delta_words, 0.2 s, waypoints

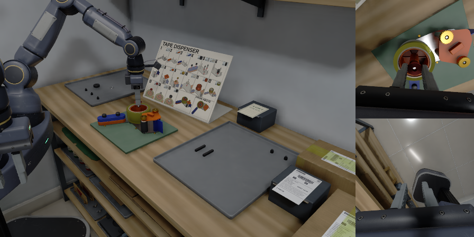R -329 376 446, 0 100 0, -94 0 -34, 30. L -164 501 1090, 0 100 0, 15 0 -99, 29. Base. Camera 607, 0 47 88, 100 0 0

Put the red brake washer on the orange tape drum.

R right 0 L down 3 close 10 B500500500
